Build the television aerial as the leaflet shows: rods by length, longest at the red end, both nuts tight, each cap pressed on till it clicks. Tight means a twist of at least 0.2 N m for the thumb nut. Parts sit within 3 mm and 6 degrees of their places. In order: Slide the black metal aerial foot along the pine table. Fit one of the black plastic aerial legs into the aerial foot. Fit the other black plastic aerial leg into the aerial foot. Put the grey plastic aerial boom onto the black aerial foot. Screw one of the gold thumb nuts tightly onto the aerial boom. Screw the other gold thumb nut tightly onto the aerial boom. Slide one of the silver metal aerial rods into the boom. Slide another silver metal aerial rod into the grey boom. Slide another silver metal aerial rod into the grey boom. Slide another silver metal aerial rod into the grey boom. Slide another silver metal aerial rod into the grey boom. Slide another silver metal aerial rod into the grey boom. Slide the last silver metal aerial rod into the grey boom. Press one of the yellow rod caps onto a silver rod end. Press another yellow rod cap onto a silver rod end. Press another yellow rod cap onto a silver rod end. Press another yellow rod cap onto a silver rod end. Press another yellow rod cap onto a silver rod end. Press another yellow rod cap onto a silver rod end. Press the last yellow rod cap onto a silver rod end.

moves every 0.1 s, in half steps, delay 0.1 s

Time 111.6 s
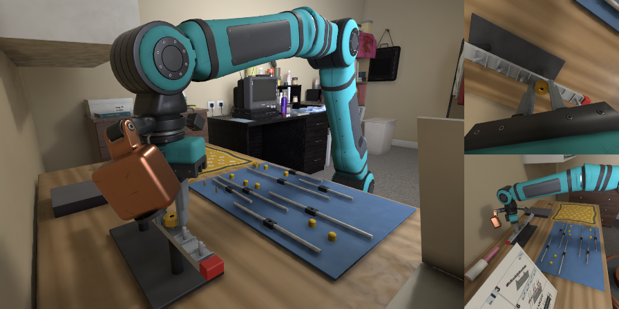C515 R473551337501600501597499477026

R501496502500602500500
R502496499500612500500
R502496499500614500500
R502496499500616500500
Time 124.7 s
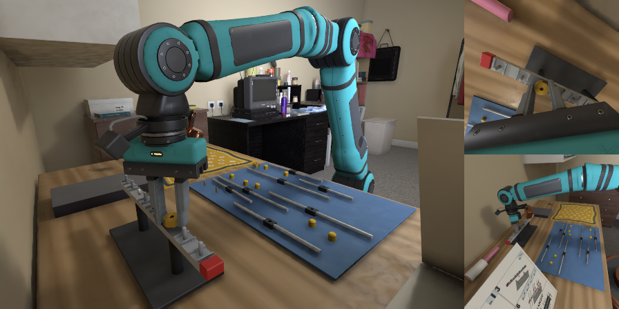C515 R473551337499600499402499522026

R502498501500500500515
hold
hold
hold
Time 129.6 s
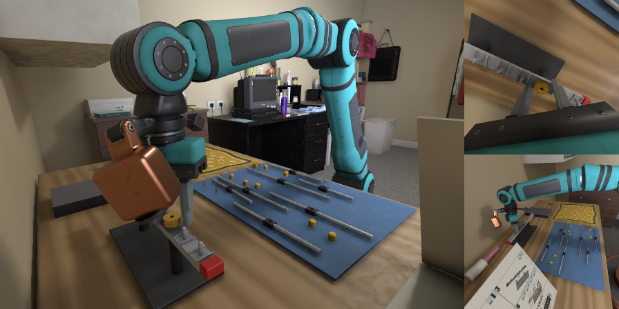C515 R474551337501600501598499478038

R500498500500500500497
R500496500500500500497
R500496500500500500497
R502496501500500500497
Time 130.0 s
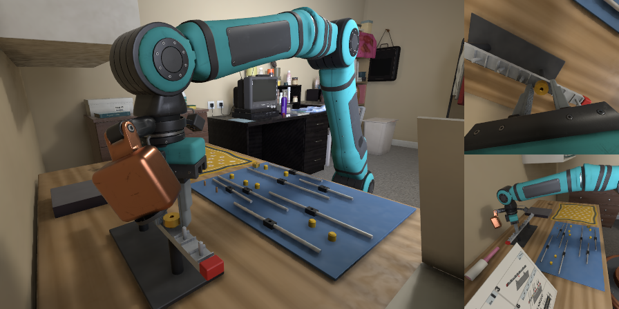C515 R473551337501600501598499478032

R502498501500500500497
R502498501500500500497
R502498501500500500497
R502498501500500500497
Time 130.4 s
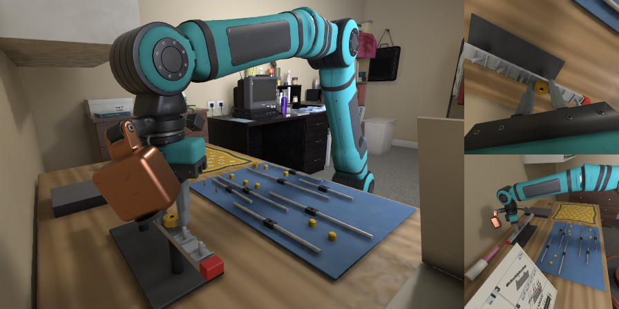C515 R473551337501600501598499478027

R502498501500500500497
hold
R502496501500500500497
hold
R502496501500500500497
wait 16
R502496499500518500500
R502498499500550500500
R502498499500582500500
R502498499500602500500
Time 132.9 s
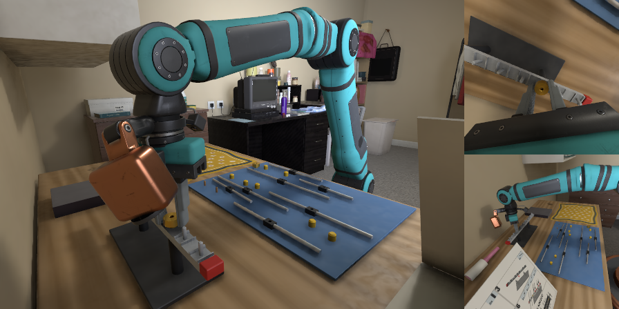C515 R473551337501600501596499471026

R502498499500612500500
R502498499500614500500
R502498499500616500500
R502498501500616500500
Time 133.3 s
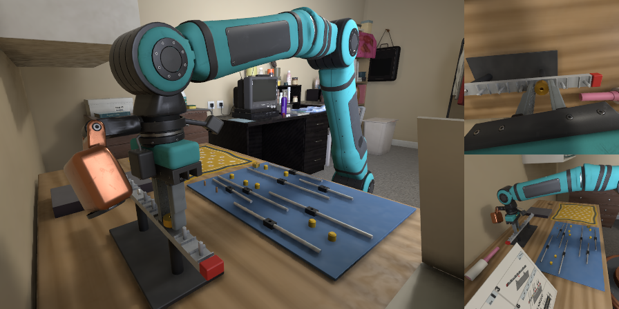C515 R473551337502600500567499426026

R502498501500616500500
R501498502500614500500
R501498502500614500500
R502498499500614500500
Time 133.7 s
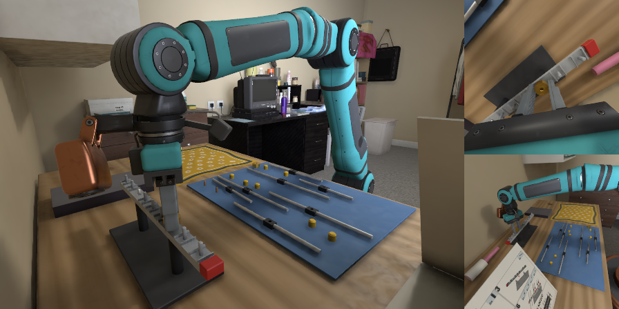C515 R473551337502600499514499401026

R502498499500616500500
R502498499500616500500
R502498499500616500500
R501498502500616500500
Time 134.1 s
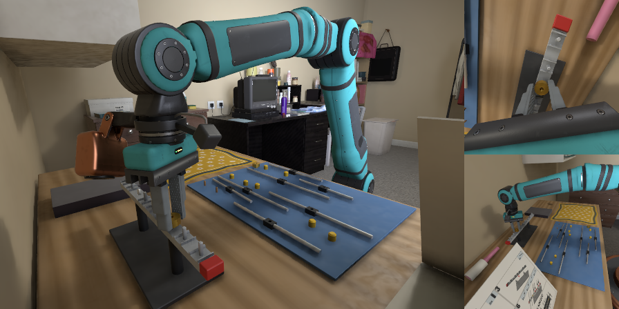C515 R473551337501600498456499410026

R501498502502616499500
R501498502502614499500
R501498502502614499500
R502496501500614500500
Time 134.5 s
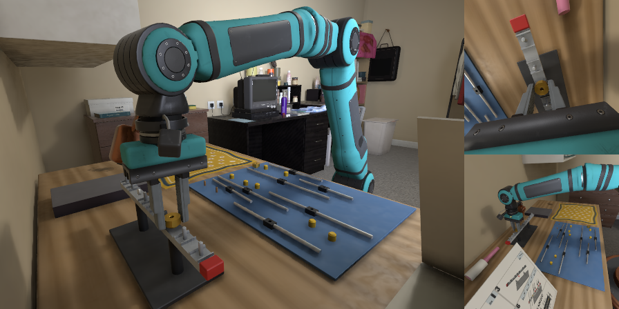C515 R473551337500600499413499451026

R502496501500616500500
R502496501500598500500
R502496501500566500500
hold
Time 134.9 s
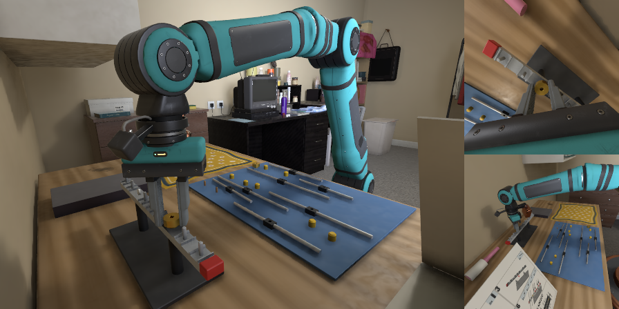C515 R473551337499600499400499507026

hold
hold
hold
hold
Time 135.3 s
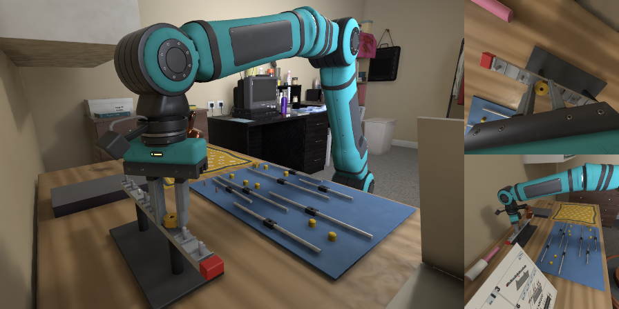C515 R473551337499600499402499522026

R502498501500500500515
hold
hold
hold
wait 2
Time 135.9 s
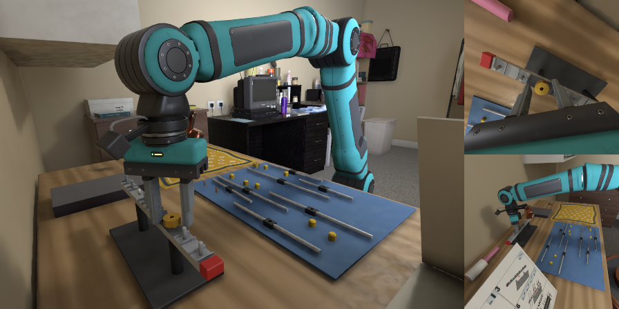C515 R473551337499600499402499522041

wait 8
R500496500500486500500
R500496500500462500500
R500496500500436500500
R502498501500420500500
R502498501500414500500
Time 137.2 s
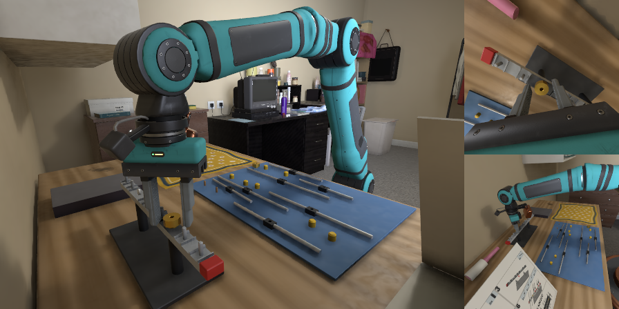C515 R473551337500600499400500508041

R502498501498412501500
R502496501498412501500
R502496501498410501500
R502496501500410500500
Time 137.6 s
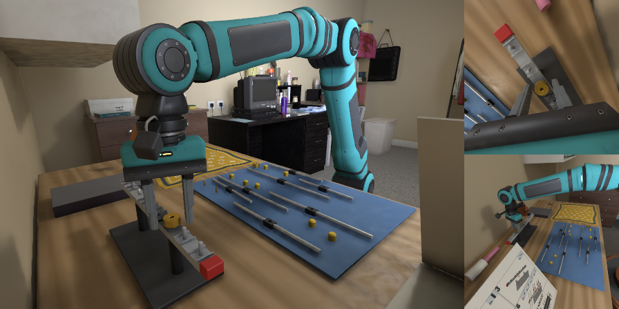C515 R473551337500600498407500464041

R502498501500410500500
R501498502500410500500
R501498502498412501500
R501496502498412501500
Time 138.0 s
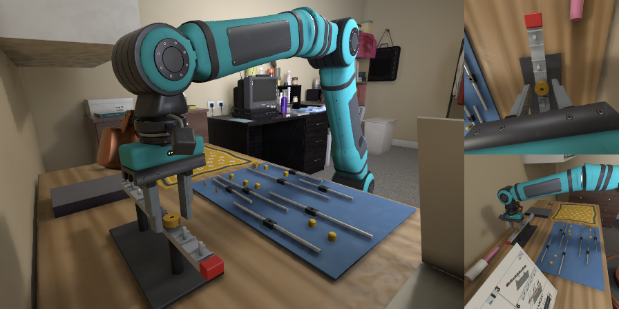C515 R473551337501600499433500426041

R502498501498412501500
R502498501501410502500
R502498501501410502500
R502498501500410500500
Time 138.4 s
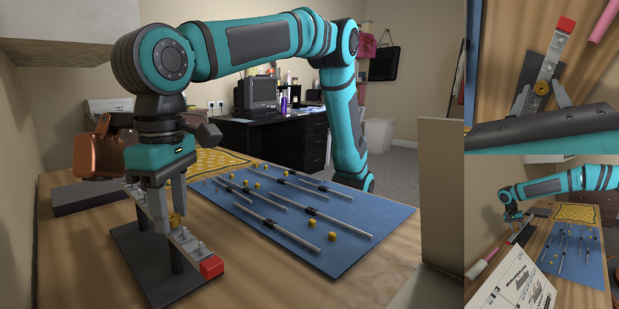C515 R473551337502600499473499404041

R502496501500410500500
R502496501498410501500
R502496501498410501500
R502496501498412501500
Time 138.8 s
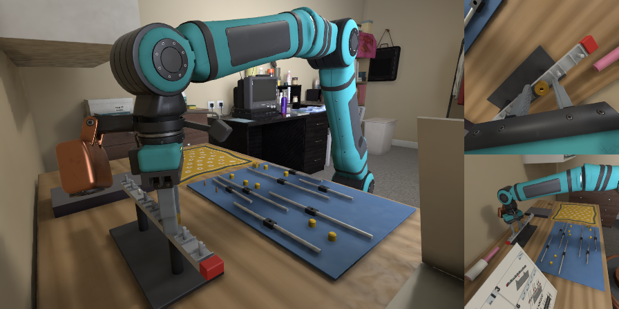C515 R473551337502600500520499402041

R502498499500412500500
R500498500500412500500
R500498500500410500500
R501498502500410500500
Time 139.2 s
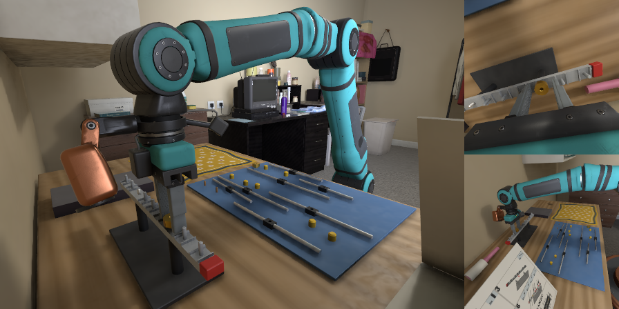C515 R474551337502600500561499421041

R502496501500410500500
R502496501500410500500
R502496501500424500500
hold
